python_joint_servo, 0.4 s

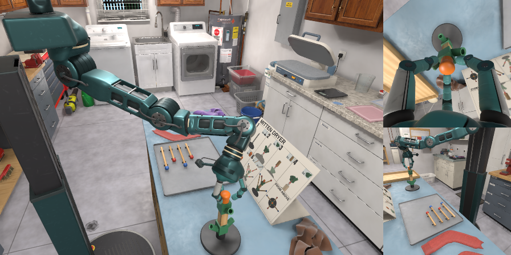R joints 50 64 33 -39 -110 -76, 393 -468 241, 0 0 -100, 96 29 0, 41, tips 0 -29 153, 25 15 152, -25 14 153. Torso joints 806. Base. Camera 7 -872 834, 45 73 -52, 85 -52 1
arm.servo_j([0.866, 1.117, 0.582, -0.681, -1.928, -1.330])
arm.gripper.move(0.041)
arm.move_thumb(0.000, -0.029, 0.153)
arm.move_index(0.025, 0.015, 0.152)
arm.move_middle(-0.025, 0.014, 0.153)
torso.move(0.806)
base.move(0.000, 0.000, 0.000)

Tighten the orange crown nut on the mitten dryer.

arm.servo_j([0.858, 1.021, 0.793, -0.723, -1.885, -1.573])
arm.move_thumb(0.000, -0.030, 0.153)
arm.move_index(0.025, 0.014, 0.153)
arm.move_middle(-0.025, 0.014, 0.152)
